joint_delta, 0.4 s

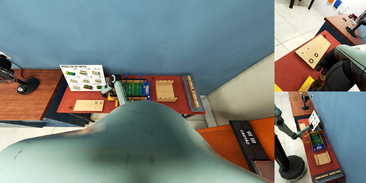R joints -31 15 86 36 -91 -73, 438 359 112, 0 0 -100, -31 95 0, 46, tips 18 21 149, 31 86 150, 8 85 149, -13 49 79. Torso joints 803. Base. Head 10 62. Camera 94 11 944, 46 8 -88, 17 -99 0

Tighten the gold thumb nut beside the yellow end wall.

R489491512499503511484t502512499i500500500m500499500r500500500 B500500500 E500500
